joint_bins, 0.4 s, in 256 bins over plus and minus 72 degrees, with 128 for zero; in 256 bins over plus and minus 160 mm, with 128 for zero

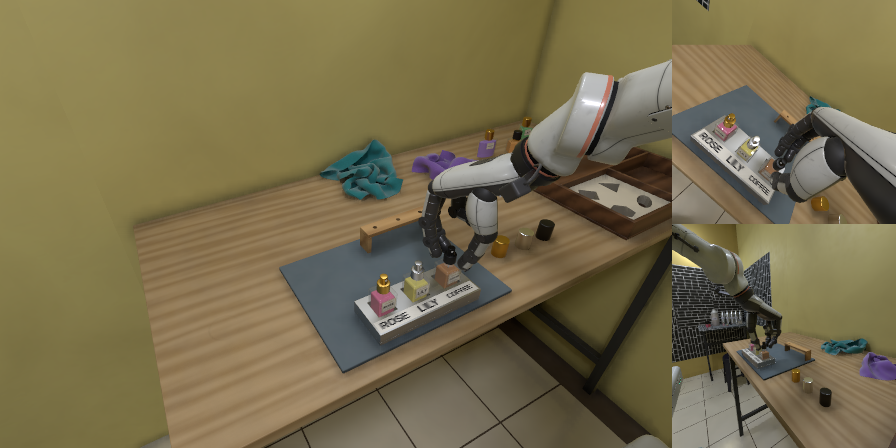R joints 14 -15 137 26 34 -61, 492 -28 94, -1 1 -100, 98 20 0, 28, tips 21 42 177, 33 91 178, 9 91 178, -14 57 94, -30 56 84. Torso joints 417. Camera 112 348 513, 75 -33 -58, -42 -91 -3

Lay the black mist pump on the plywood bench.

118 124 131 87 116 200 52 128 128 128 128 128 128 128 128 128 128 128 128 128 128 128 128
